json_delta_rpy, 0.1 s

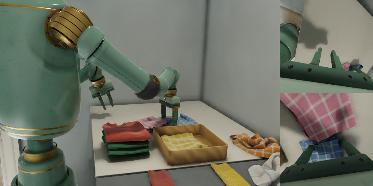R 547 -151 816, -1 -3 -100, 22 97 -3, 93. L 360 93 862, 35 -2 -94, 89 -30 34, 30. Base. Camera -233 -977 1222, 58 78 -24, 81 -59 1

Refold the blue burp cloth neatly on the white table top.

{"right": {"position": {"x": -0.8, "y": -0.7, "z": -0.2}, "rotation": {"roll": 0.2, "pitch": 0.0, "yaw": 0.7}, "grip": 0.83}}
